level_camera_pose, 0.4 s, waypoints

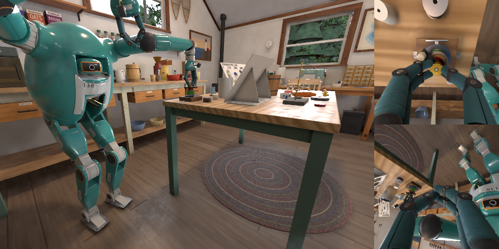R -194 -127 658, 4 84 54, -98 13 -14, 0, tips 0 -3 144, 12 2 146, -12 2 146. L 22 48 1079, 1 100 1, -70 2 -72, 14, tips 0 17 146, 12 -15 146, -12 -14 146. Base. Camera 936, 0 29 96, 100 2 0
R451468414504584554402513486000t500500500i500500500m500500500 L506512520501600501430502428014t500500500i500500500m500500500 B500500500

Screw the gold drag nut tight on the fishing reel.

R452468415t500501499i500499500m500498499 L506512520501600501409502458013t500498499
